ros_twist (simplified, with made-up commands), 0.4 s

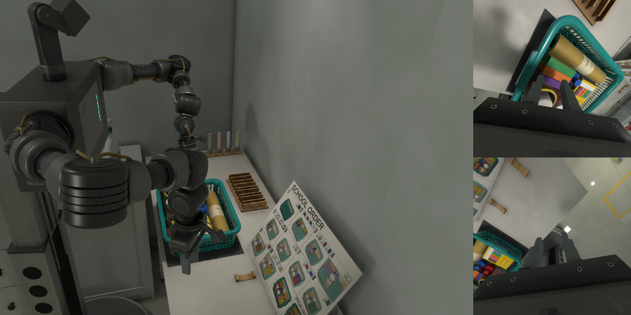R 428 -381 1103, 0 0 -100, -42 -91 0, 36. L 429 189 990, 15 -29 -94, 49 -81 33, 34. Base. Camera 452 -1072 1820, 10 86 -51, 99 -9 4

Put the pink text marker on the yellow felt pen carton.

right_twist: {linear: {x: 0.000, y: 0.000, z: 0.000}, angular: {x: 0.00, y: 0.00, z: 0.00}}
right_gripper: {position: 0.036}
left_twist: {linear: {x: 0.029, y: 0.257, z: -0.064}, angular: {x: 0.19, y: 0.27, z: 0.59}}
left_gripper: {position: 0.034}
cmd_vel: {linear: {x: 0.000, y: 0.000}, angular: {z: 0.000}}
